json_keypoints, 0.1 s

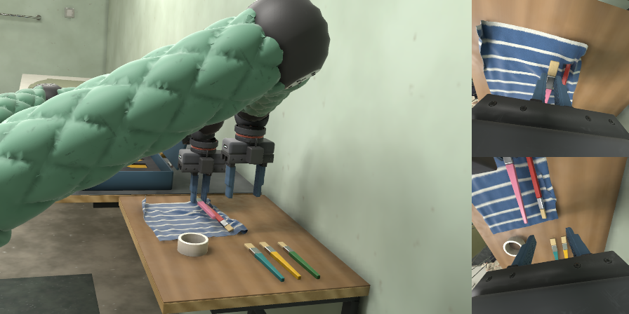R 750 187 107, 0 0 -100, 100 0 0, 60. L 704 339 41, 0 0 -100, 100 -9 0, 16. Camera 215 -846 476, 43 87 -24, 90 -41 11
{"right": {"points": [749.5, 187.3, 227.2, 710.2, 187.0, 107.0, 789.8, 187.3, 107.4]}, "left": {"points": [704.6, 338.2, 161.1, 722.1, 337.2, 41.1, 686.5, 340.2, 41.2]}}

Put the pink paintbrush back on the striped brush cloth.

{"right": {"points": [749.5, 187.6, 227.0, 710.0, 187.4, 106.9, 789.7, 187.8, 107.1]}, "left": {"points": [682.0, 338.3, 157.1, 698.6, 338.1, 37.1, 665.0, 339.4, 37.1]}}
